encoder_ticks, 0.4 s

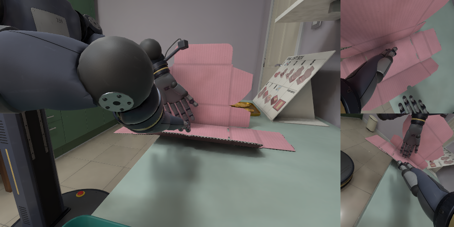R joints 52 49 -58 81 -71 68 109, 532 -212 825, 1 16 -99, 5 99 16, 29, tips 55 104 74, 27 143 97, 4 153 102, -18 145 98, -40 122 85. L joints 34 3 -40 103 10 -101 143, 561 -22 876, 46 -66 -59, -19 -73 66, 29, tips 55 -104 74, 27 -143 97, 5 -153 102, -17 -144 99, -40 -123 85. Torso joints 656. Base. Camera 633 -507 1011, -22 94 -27, 97 24 1
2634,2607,1389,2972,1243,2822,3283,29,55,104,74,27,143,97,4,153,102,-18,145,98,-40,122,85,2433,2083,1590,3215,2157,901,3678,29,55,-104,74,27,-143,97,5,-153,102,-17,-144,99,-40,-123,85,656,0,0,2048

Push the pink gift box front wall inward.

2604,2588,1388,2914,1253,2813,3219,29,55,104,74,27,144,96,4,153,103,-18,145,97,-40,122,86,2410,2096,1602,3216,2170,942,3676,29,56,-104,74,26,-144,96,4,-154,102,-30,-150,86,-40,-123,85,655,0,0,2048
